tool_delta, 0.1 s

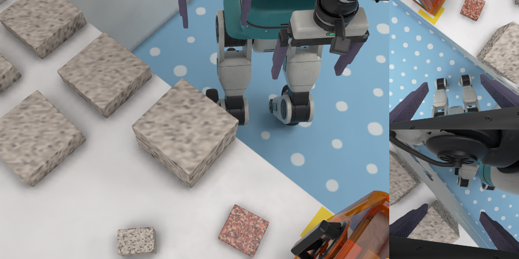R 32 694 605, 2 100 -1, 100 -2 3, 128. L 230 680 449, 0 100 0, -100 0 -6, 128. Camera 990, -2 91 41, 100 2 0

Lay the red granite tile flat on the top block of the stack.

R480499490492496512500 L500500500
